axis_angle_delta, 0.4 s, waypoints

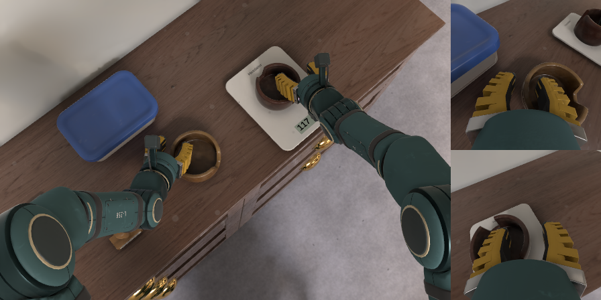R 770 33 67, 74 37 -56, 44 -90 0, 51. L 590 293 46, 79 -16 -59, -19 -98 0, 35. Camera 314 156 949, 30 2 -96, 7 -100 0

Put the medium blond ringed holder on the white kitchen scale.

right position: 0.0 0.0 0.0; gripper: 1.1
left position: 0.1 -0.1 -0.1; rotation: 0.32 -0.07 0.94 0.2; gripper: 0.0
